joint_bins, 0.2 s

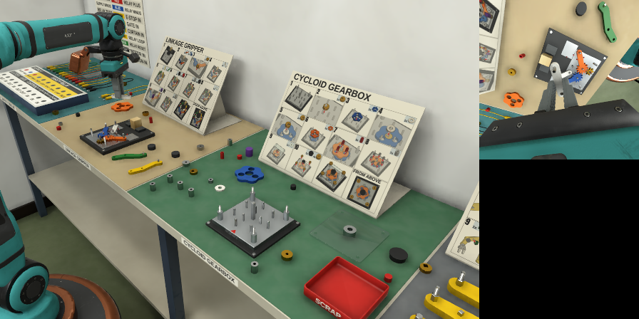R joints -3 -5 100 0 85 -105, 611 28 1009, 1 0 -100, -95 -30 -1, 15. Base. Camera -370 -927 1498, 77 39 -50, 45 -89 0

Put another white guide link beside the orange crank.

131 123 144 128 117 119 0 128 128 128
